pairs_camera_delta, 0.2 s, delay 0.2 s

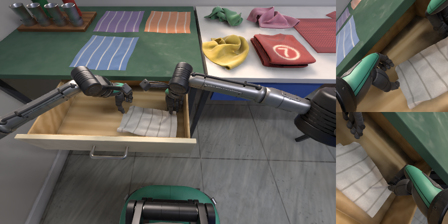R 11 -5 557, 0 78 62, -10 -62 78, 0, tips 14 43 124, 19 51 126, 4 46 125, -13 47 122, -28 49 110. L -181 -30 564, 1 66 75, -21 74 -64, 50, tips 15 -14 124, 21 -79 125, 4 -79 125, -13 -80 121, -28 -82 110. Base. Camera 1151, -1 -52 -85

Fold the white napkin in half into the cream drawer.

R: position x=+0 y=+0 z=+0 thumb thumb_x=+4 thumb_y=+23 thumb_z=-10 index index_x=+0 index_y=-14 index_z=-6 middle middle_x=+1 middle_y=-7 middle_z=-4 ring ring_x=+0 ring_y=+0 ring_z=+0 little little_x=+0 little_y=+0 little_z=+0 | L: position x=+5 y=-5 z=+12 rotation rx=+5.8 ry=+0.9 rz=+0.7 grip=+3 thumb thumb_x=+0 thumb_y=+1 thumb_z=+0 index index_x=+0 index_y=-1 index_z=+0 middle middle_x=+0 middle_y=-2 middle_z=+0 ring ring_x=+0 ring_y=-2 ring_z=+0 little little_x=+0 little_y=-2 little_z=+0 | base forward=+0 left=+0 turn_left=+0.0
